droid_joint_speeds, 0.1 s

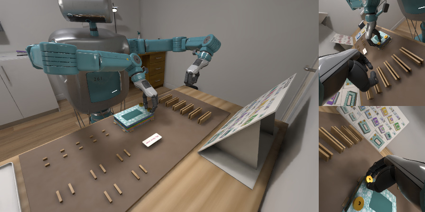R joints 114 5 -101 107 60 -86 107, 494 48 863, 0 0 -100, 100 -1 0, 17, tips 8 29 124, 25 59 125, 6 63 126. L joints 111 50 -88 76 125 -81 -64, 572 257 942, 0 0 -100, -1 100 0, 2, tips 18 -35 106, 18 -59 108, 6 -44 74. Torso joints 175. Base. Camera 932 -350 1230, -59 62 -52, 71 70 4

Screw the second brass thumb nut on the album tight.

[0.10, 0.00, 0.14, -0.01, 0.18, -0.11, -0.04, 0.79, 0.000, 0.000, 0.000, 0.001, 0.013, 0.003, 0.000, 0.014, 0.000, 0.00, 0.01, 0.00, 0.01, 0.00, 0.00, -0.01, 0.98, 0.000, 0.000, 0.000, 0.000, 0.000, 0.000, 0.000, 0.000, 0.000, 0.000, 0.000, 0.000, 0.00]
